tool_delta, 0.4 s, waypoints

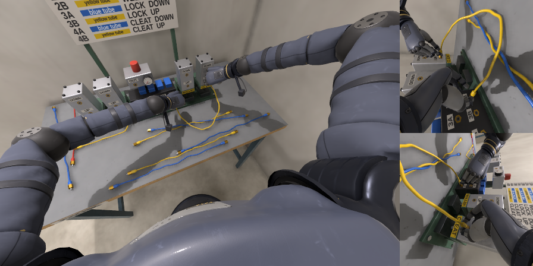R 51 463 595, -17 74 65, -97 0 -26, 2, tips 15 34 124, 17 57 126, 6 44 68, -10 40 60, -21 40 55. L -129 530 507, -29 75 60, -90 0 -44, 12, tips 15 -28 124, 15 -66 126, 7 -43 74, -10 -40 66, -21 -39 60. Base. Camera 601, 0 85 53, 100 0 0

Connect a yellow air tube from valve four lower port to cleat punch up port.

R498502501500500500498t502509498i501491497m500500496r500501496l500501497 L500500500500500500501t500500500i500500500m500500500r500500499l500500500
